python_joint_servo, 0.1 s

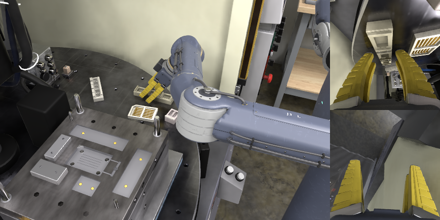R joints -4 136 -6 80 -78 108 134, 429 -639 344, 0 0 -100, 0 100 0, 110. L joints 95 -8 -102 85 -143 84 -122, 626 -234 21, 54 -18 -82, 32 95 0, 55. Camera 533 632 750, 3 -73 -69, -100 -4 0
right.servo_j([-0.074, 2.369, -0.102, 1.395, -1.359, 1.886, 2.343])
right.gripper.move(0.110)
left.servo_j([1.661, -0.135, -1.778, 1.482, -2.498, 1.459, -2.122])
left.gripper.move(0.055)

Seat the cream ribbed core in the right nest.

left.servo_j([1.659, -0.131, -1.774, 1.487, -2.502, 1.455, -2.116])
left.gripper.move(0.025)
